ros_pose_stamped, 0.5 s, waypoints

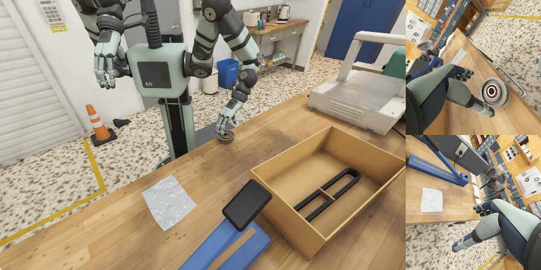R 462 44 336, 0 0 -100, 100 0 0, 81, tips 13 -10 103, 18 89 104, 3 90 105, -11 90 102. L 311 344 74, 1 1 -100, -76 65 -1, 81, tips 13 10 103, 18 -88 105, 3 -89 106, -11 -90 102. Camera 933 357 522, -77 -14 -62, -14 99 -5
right_pose: {position: {x: 0.4623, y: 0.0439, z: 0.3358}, orientation: {x: 0.707, y: 0.707, z: -0.001, w: 0.000}}
right_gripper: {position: 0.0806}
right_thumb: {thumb_x: 0.0125, thumb_y: -0.0103, thumb_z: 0.1033}
right_index: {index_x: 0.0178, index_y: 0.0890, index_z: 0.1043}
right_middle: {middle_x: 0.0033, middle_y: 0.0896, middle_z: 0.1053}
right_ring: {ring_x: -0.0106, ring_y: 0.0899, ring_z: 0.1022}
left_pose: {position: {x: 0.3111, y: 0.3445, z: 0.0739}, orientation: {x: -0.416, y: 0.909, z: 0.000, w: 0.008}}
left_gripper: {position: 0.0806}
left_thumb: {thumb_x: 0.0127, thumb_y: 0.0101, thumb_z: 0.1034}
left_index: {index_x: 0.0181, index_y: -0.0883, index_z: 0.1045}
left_middle: {middle_x: 0.0031, middle_y: -0.0894, middle_z: 0.1055}
left_ring: {ring_x: -0.0109, ring_y: -0.0898, ring_z: 0.1023}

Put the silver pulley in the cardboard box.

right_pose: {position: {x: 0.4629, y: 0.0438, z: 0.3355}, orientation: {x: 0.707, y: 0.707, z: -0.001, w: 0.000}}
left_pose: {position: {x: 0.3056, y: 0.3397, z: 0.0559}, orientation: {x: -0.415, y: 0.910, z: 0.001, w: 0.006}}
left_thumb: {thumb_x: 0.0128, thumb_y: 0.0102, thumb_z: 0.1035}
left_index: {index_x: 0.0181, index_y: -0.0891, index_z: 0.1045}
left_middle: {middle_x: 0.0031, middle_y: -0.0898, middle_z: 0.1055}
left_ring: {ring_x: -0.0108, ring_y: -0.0894, ring_z: 0.1023}
